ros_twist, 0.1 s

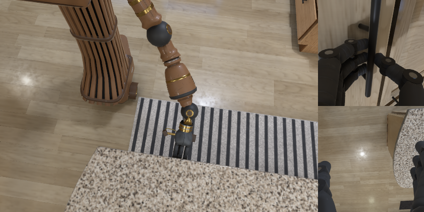R 676 8 678, 0 0 -100, 0 100 0, 126, tips 0 -75 145, 23 74 147, 0 74 147, -23 74 147. L 601 590 49, 82 -7 -57, -57 0 -82, 4, tips 0 12 143, 23 -10 146, 0 -10 146, -23 -9 146. Camera 753 524 1134, -34 -5 -94, -15 99 0

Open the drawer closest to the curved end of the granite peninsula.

right_twist: {linear: {x: 0.000, y: 0.000, z: 0.000}, angular: {x: 0.00, y: 0.00, z: 0.00}}
right_gripper: {position: 0.126}
right_thumb: {thumb_x: 0.000, thumb_y: 0.000, thumb_z: 0.000}
right_index: {index_x: 0.000, index_y: 0.000, index_z: 0.000}
right_middle: {middle_x: 0.000, middle_y: 0.000, middle_z: 0.000}
right_ring: {ring_x: 0.000, ring_y: 0.000, ring_z: 0.000}
left_twist: {linear: {x: -0.103, y: -0.002, z: -0.001}, angular: {x: 0.00, y: 0.00, z: 0.00}}
left_gripper: {position: 0.000}
left_thumb: {thumb_x: 0.000, thumb_y: 0.000, thumb_z: 0.000}
left_index: {index_x: 0.000, index_y: 0.000, index_z: 0.000}
left_middle: {middle_x: 0.000, middle_y: 0.000, middle_z: 0.000}
left_ring: {ring_x: 0.000, ring_y: 0.000, ring_z: 0.000}
